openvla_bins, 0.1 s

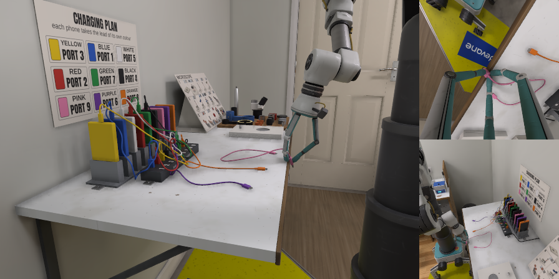R 250 57 862, -22 92 32, -93 -30 23, 10, tips 0 -15 199, 8 5 200, -8 5 200. Base. Camera 286, -2 -97 -25

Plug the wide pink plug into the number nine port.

128 128 128 128 128 128 0 128 127 129 127 127 128 130 126 128 128 128 128
